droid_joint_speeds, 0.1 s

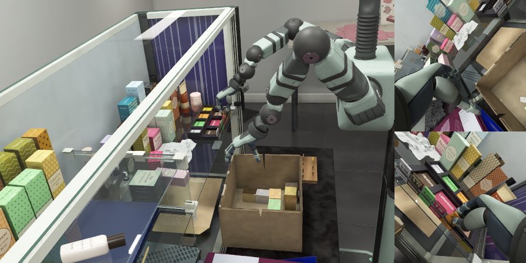R joints 112 42 60 101 42 14 -39, 583 -170 352, 4 13 -99, 99 13 5, 0, tips 13 33 104, 18 45 105, 3 43 105, -10 39 103. L joints 152 27 14 138 26 22 -9, 436 225 368, 1 1 -100, -100 -1 -1, 81, tips 13 10 103, 18 -89 104, 3 -89 105, -11 -90 102. Torso joints 824. Base. Camera 221 1354 1093, 27 -84 -46, -96 -25 -11

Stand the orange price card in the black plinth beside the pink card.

[0.00, 0.08, -0.02, 0.12, -0.08, 0.15, -0.01, 1.00, 0.000, 0.000, 0.000, 0.000, 0.000, 0.000, 0.000, 0.000, 0.000, 0.000, 0.000, 0.000, 0.00, 0.00, 0.00, 0.00, 0.00, 0.00, 0.00, 0.00, 0.000, 0.000, 0.000, 0.000, 0.000, 0.000, 0.000, 0.000, 0.000, 0.000, 0.000, 0.000, 0.000, 0.000, 0.000, 0.00]
